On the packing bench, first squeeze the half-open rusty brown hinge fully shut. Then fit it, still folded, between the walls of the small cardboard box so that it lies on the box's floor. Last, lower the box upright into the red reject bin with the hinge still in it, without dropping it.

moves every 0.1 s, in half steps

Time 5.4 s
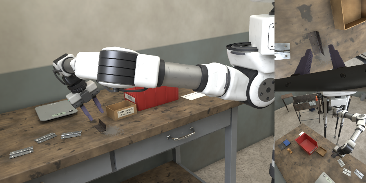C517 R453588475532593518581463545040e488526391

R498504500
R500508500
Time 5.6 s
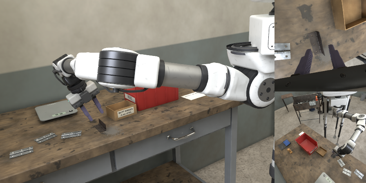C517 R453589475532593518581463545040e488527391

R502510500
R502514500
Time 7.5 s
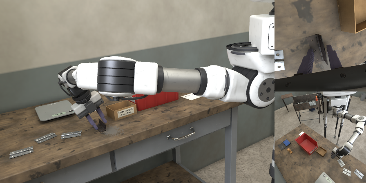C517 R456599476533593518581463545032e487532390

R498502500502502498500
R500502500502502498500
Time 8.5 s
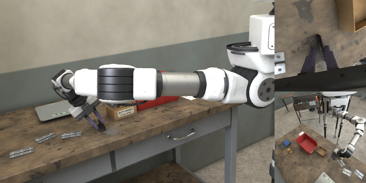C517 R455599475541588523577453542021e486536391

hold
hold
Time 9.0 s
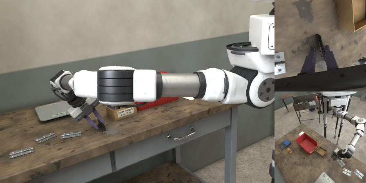C517 R455599475542588523577452542021e486537391

R496504498504500494500
R496504498504500492500
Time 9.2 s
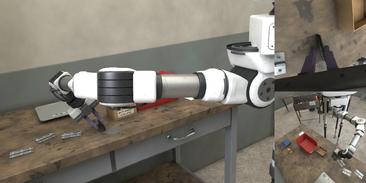C517 R455599475544587524576450542021e486538391

R496502498504500494497
R498502500502500496500
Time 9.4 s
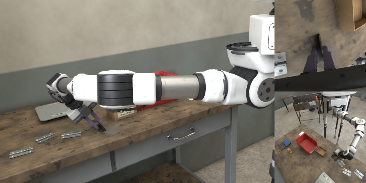C517 R454599475546585525575447541014e485539391

R498502500502500496500
R498502500502500496500
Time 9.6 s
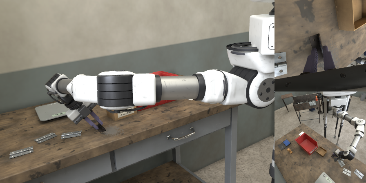C517 R454599475548584526574446540014e485540391

hold
hold
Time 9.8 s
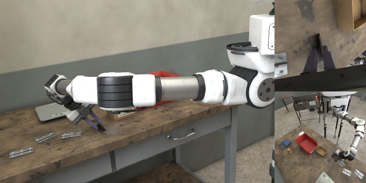C517 R454599475548583527573445540014e485540392

hold
R498502500
R498502500498500502500
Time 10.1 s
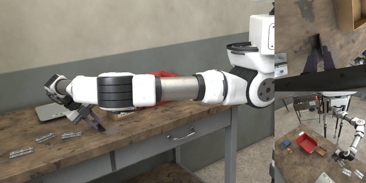C517 R454599475548583527573445540014e485540392

R498502500498500506500
R496502498496500508500
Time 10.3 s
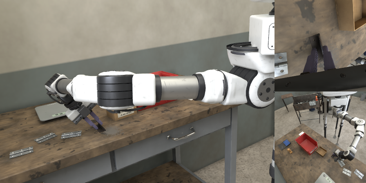C517 R454599475546585526574447541014e485540392

R496502498494500510500
R498504498494500512500
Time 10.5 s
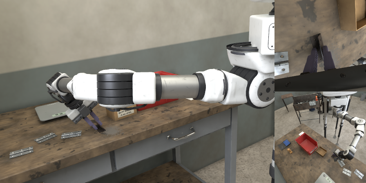C517 R453600475545586525575449541014e485539391

R498502498492500512500
R498502498492500514500
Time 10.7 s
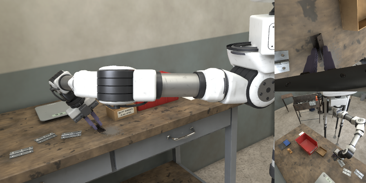C517 R453600474540589522578455543014e486537391

R498502500492500514500
R498502498492500516500
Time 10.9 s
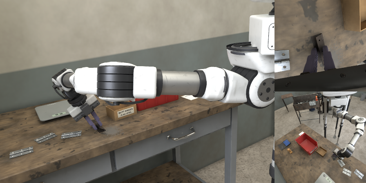C517 R453600474535592519580460544014e486534391

R498502498492500516500
R498502498492500516500e504472504
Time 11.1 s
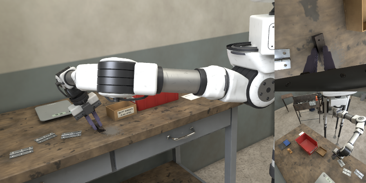C517 R453600474530594517583466545014e487532391

R496504500490500516500
R498504500490500516500
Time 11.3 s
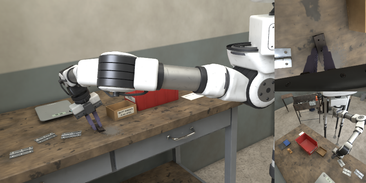C517 R453601474526596514584471546014e487529391

R500502500490500516500
R500502498492500516500
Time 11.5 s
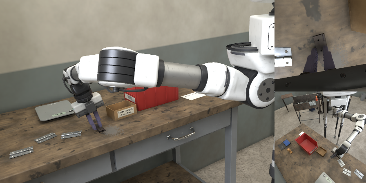C517 R452601474520597511585477547014e488527392

R498504498492500514500
R500504498494500512500
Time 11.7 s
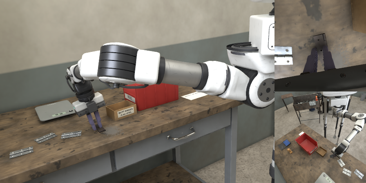C517 R452601474514599508586484548014e488525392

R500504500496500508500
hold
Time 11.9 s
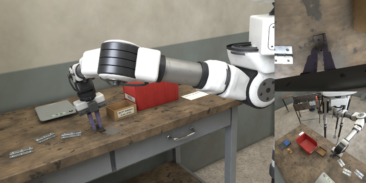C517 R452601474512599507587486548014e489523392

R500506500
R500506502
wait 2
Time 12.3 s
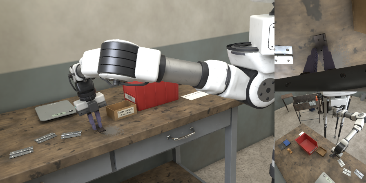C517 R452601474511599507587487548014e489523393

R500502502498500502500
R498498500498500504500
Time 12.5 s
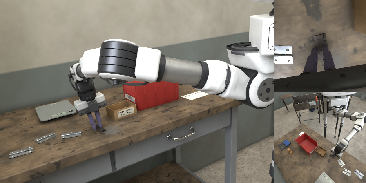C517 R452601474511599506587488548014e489523393

R500494500496500506500
R500490500496500508526e502492500
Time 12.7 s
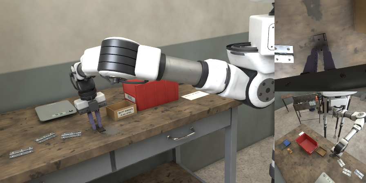C517 R452600474508600505587490548014e489522393

R504490502494500510500e502496500
R504494502494500510500e500502498
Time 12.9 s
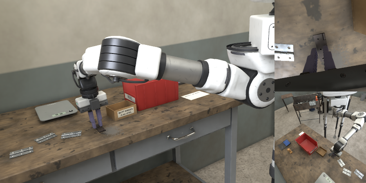C517 R453600474505600503587495548023e489521393

R506496502494502510500
R506498502496502508500e500500498
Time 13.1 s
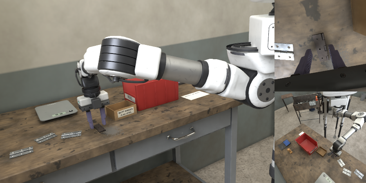C517 R453599474501600501588498547040e489521393

R506502502498500506500
R504506500
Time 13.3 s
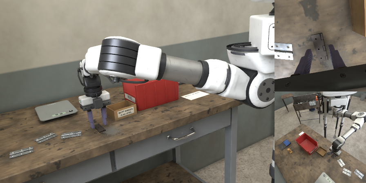C517 R454600474500600500588500548040e489521393

R500506500
R500508500
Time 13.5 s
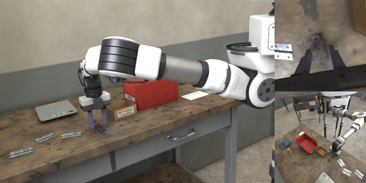C517 R454600474500600500588500548040e489521393

R500508502
R500508500
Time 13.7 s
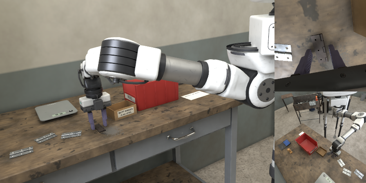C517 R454601475500600500588500548040e489522393

R498506500
hold
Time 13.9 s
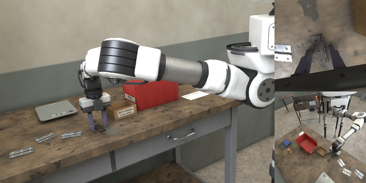C517 R454602474500600500588500548040e489522393

R500502500
hold
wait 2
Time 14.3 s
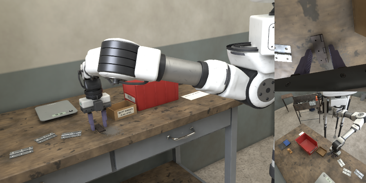C517 R454602474500600500588500548040e489522393

R500502500
R502504502498500500497
hold
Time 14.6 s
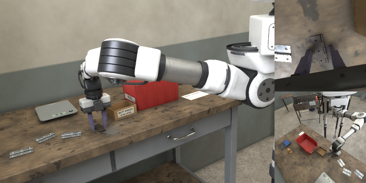C517 R454602474500600500588500548040e489522393

hold
R500502500
